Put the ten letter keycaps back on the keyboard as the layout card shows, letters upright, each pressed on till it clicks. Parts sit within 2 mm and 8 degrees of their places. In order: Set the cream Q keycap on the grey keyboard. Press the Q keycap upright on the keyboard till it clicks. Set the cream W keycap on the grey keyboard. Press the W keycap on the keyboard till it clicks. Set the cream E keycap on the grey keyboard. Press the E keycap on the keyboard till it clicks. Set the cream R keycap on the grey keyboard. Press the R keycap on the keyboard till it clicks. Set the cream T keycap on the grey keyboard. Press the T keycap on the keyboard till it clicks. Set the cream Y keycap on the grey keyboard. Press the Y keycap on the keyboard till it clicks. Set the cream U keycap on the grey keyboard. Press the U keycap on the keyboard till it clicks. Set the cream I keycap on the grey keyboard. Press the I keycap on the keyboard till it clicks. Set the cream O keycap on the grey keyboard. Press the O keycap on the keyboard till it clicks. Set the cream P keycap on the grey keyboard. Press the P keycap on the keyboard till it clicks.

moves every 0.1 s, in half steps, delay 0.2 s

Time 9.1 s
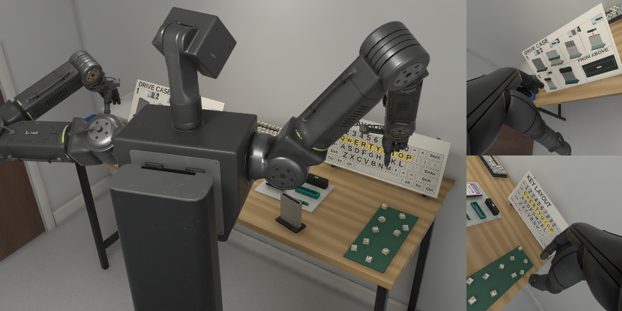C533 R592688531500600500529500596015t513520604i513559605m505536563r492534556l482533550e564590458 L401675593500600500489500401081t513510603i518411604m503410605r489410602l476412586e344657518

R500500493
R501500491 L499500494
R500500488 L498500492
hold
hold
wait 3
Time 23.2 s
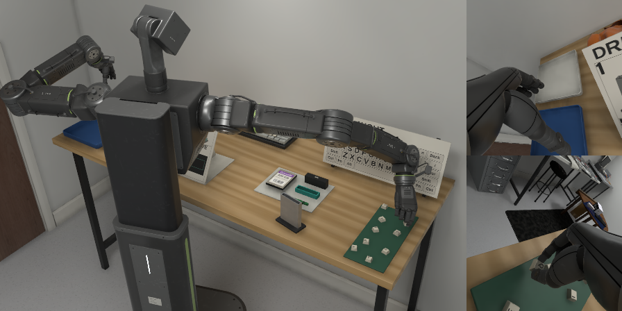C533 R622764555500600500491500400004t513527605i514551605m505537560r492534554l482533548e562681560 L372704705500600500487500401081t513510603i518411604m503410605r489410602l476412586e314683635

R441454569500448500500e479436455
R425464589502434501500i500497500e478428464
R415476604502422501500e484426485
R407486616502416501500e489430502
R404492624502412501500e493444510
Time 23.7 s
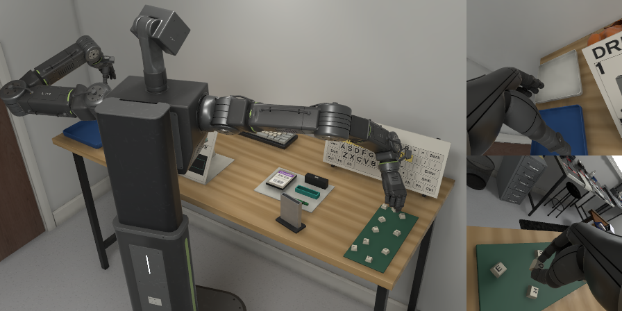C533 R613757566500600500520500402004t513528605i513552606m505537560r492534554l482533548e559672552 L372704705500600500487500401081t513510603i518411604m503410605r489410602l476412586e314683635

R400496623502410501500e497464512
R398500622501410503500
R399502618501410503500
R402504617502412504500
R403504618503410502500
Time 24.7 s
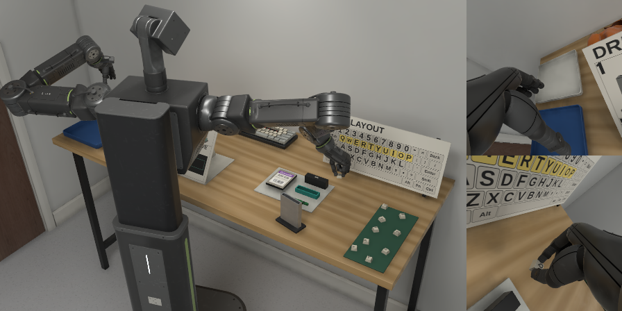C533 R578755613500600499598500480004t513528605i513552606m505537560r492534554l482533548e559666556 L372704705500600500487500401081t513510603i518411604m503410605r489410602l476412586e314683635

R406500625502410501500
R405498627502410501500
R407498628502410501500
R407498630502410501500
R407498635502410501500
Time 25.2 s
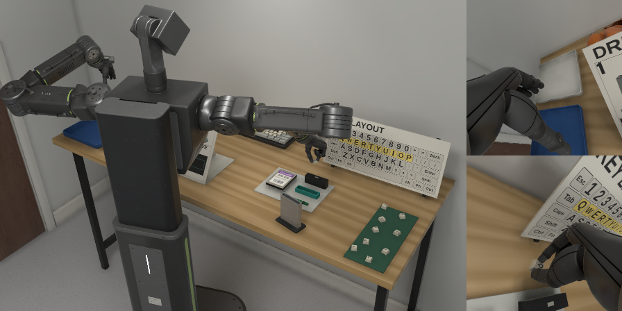C533 R560755637500600499593501538004t513528605i513552606m505537560r492534554l482533548e563678562 L372704706500600500487500401081t513510603i518411604m503410605r489410602l476412586e314683635

R407496638503410499500
R407498638504410501500
R407502635504410501500e488578590
R406504637503410502500e482574601
R406504639502410501500e476566613
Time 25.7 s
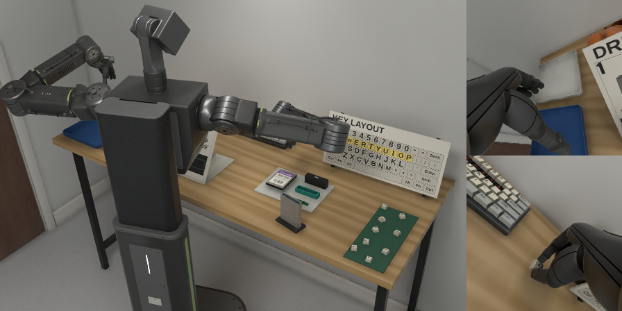C533 R543755662500600499556501583004t513528605i513552606m505537560r492534554l482533548e563696574 L372704706500600500487500401081t513510603i518411604m503410605r489410602l476412586e314684635

R405504641502410501500e468560622
R402502642502410501500e460550630
R403500640504410501500e453536637
R406498637504410501500
R408496636503410502500
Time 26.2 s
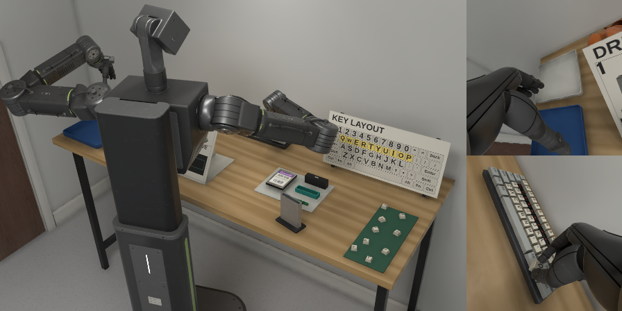C533 R525756689500600498501502600004t513528605i513552606m505537560r492534554l482533548e559708595 L372704706500600500487500401081t513510603i518411604m503410605r489410602l476412586e314683635

R410496637503410502500
R414498635503414502500
R418500628504420501500
R429506609504432501500
R442514584504444501500
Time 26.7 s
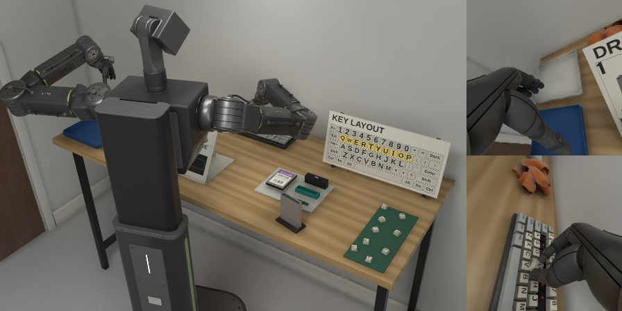C533 R509756715500600498446501584004t513528605i513551606m505537560r492534554l482533548e546711623 L372704706500600500487500401081t513510603i518411604m503410605r489410602l476412586e314684635

R458520556502462501500
R472522532502476501500
R483516515
hold
hold
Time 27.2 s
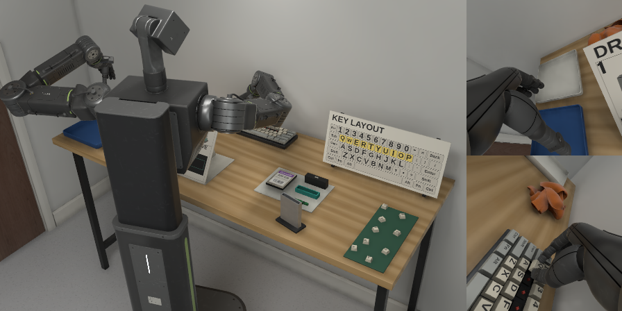C533 R499759729499600499422500563004t513528605i513551606m505537560r492534554l482533548e526709643 L372704706500600500487500401081t513510603i518411604m503410605r489410602l476412586e314684635

hold
R501500498
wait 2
R502506501
R505510503
R505512503
R503506502501500498500
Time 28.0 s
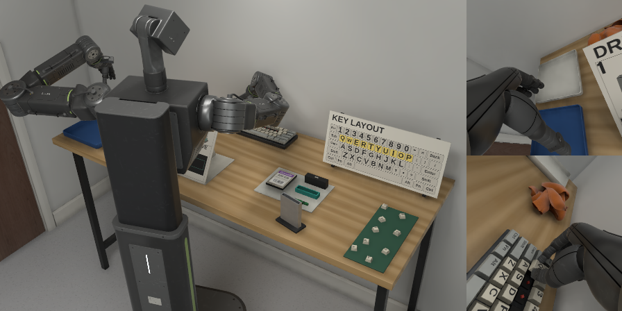C533 R499760730500600500422500562004t513528605i513551606m505537560r492534554l482533548e525709644 L372704706500600500487500401081t513510603i518411604m503410605r489410602l476412586e314684635

hold
hold
hold
hold
hold
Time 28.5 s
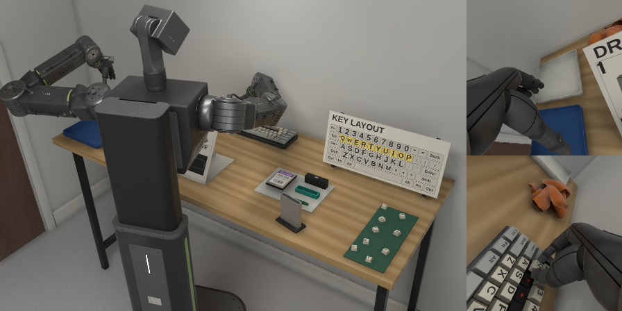C533 R499762731500600500422500562004t513528605i513551606m505537560r492534554l482533548e523709645 L372704706500600500487500401081t513510603i518411604m503410605r489410602l476412586e314684635

R502500497
R503500495
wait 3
R502498497t500502499i500497499
Rt500501500i500499500
Rt500499500i500501500
Rt500499500
R505492496497500498500t500498500i500502500
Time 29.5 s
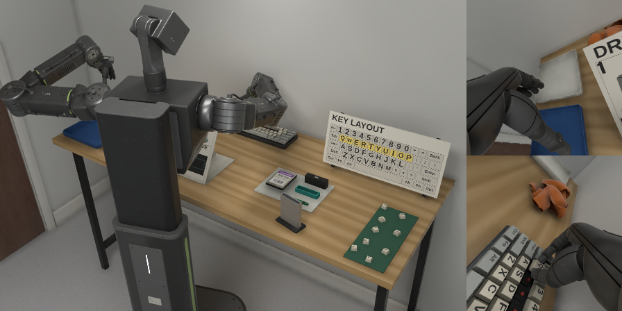C533 R499762731500600500422500562004t513528605i513552606m505537560r492534554l482533548e523709645 L372704706500600500487500401081t513510603i518411604m503410605r489410602l476412586e314684635

R510484492493500493500t500497500i499503500
R516482487488500485500t500494500i499507500
R520482480484500480500t500494500i500507499m500500501r500500501l500500501
R518488483i500504499m500500502
R510492488492500490500r500500501
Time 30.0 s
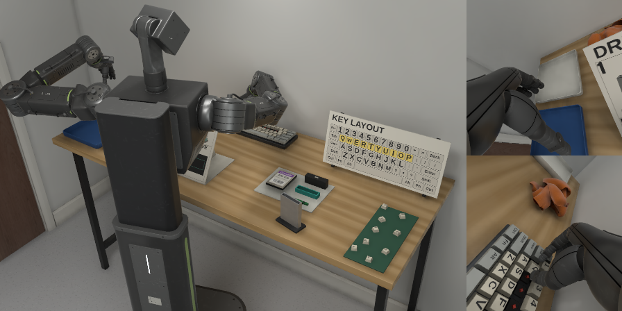C533 R501760730503600497422504562010t513524605i513556606m505537560r492534554l482533548e524708645 L372704706500600500487500401081t513510603i518411604m503410605r489410602l476412586e314684635

Rr500500501
Ri500499500m500500501l501500501
hold
hold
R510494488
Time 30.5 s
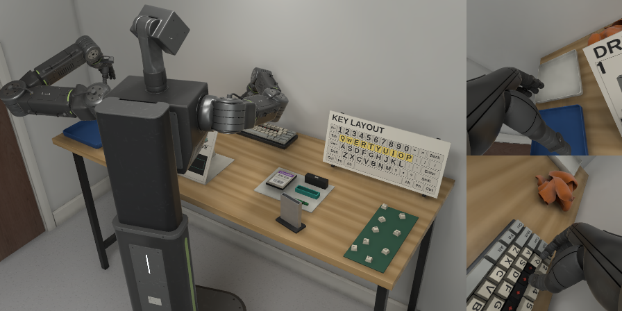C533 R503759728510599492423513562016t513520605i513559605m505537562r492533555l482533550e524706646 L372704706500600500487500401081t513510603i518411604m503410605r489410602l476412586e314684635

R520490480498500499500
R520490480
hold
R505496492500500500500
hold
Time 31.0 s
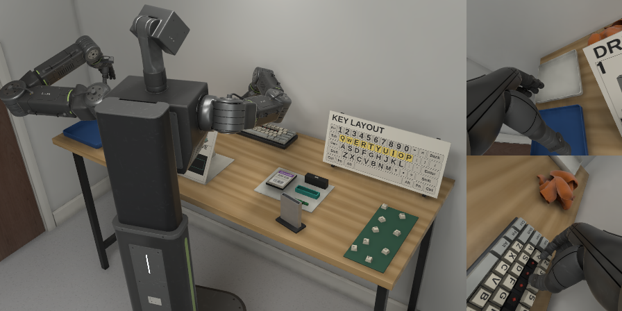C533 R505758726511599491423514562016t513520605i513559605m505537562r492533555l482533550e527706644 L372704706500600500487500401081t513510603i518411604m503410605r489410602l476412586e314684635

hold
hold
R504512498
R503524499
R499526502
R495516504
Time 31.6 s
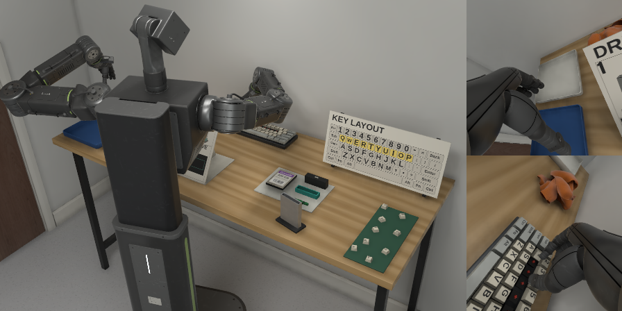C533 R505758726511599491423514562016t513520605i513559605m505537562r492533555l482533550e528706643 L372704706500600500487500401081t513510603i518411604m503410605r489410602l476412586e314684635

R489506505
R487500506
R487498506
R489500505
R491500503i499502500
